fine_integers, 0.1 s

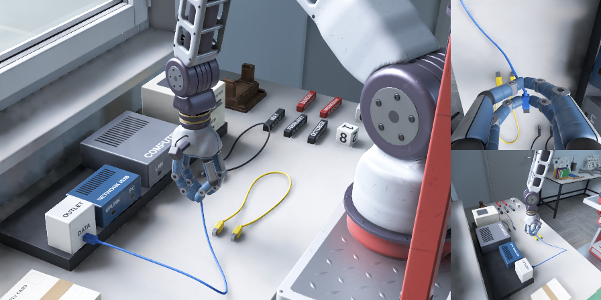R 645 -174 827, -8 3 -100, 99 7 -8, 0, tips 18 -7 144, 18 2 142, -18 11 145, -18 -12 145. Base. Camera 20 898 1661, 40 -76 -51, -88 -48 2
64477,-17359,82661,-20924,-22358,515,0,1843,-695,14378,1842,188,14230,-1842,1104,14513,-1842,-1227,14525,0,0,0

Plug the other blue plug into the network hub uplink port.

65140,-16300,82569,-19149,-23994,412,59,1842,2073,12414,1842,-3418,11233,-1842,-3357,11081,-1842,3295,11093,12,-23,-1
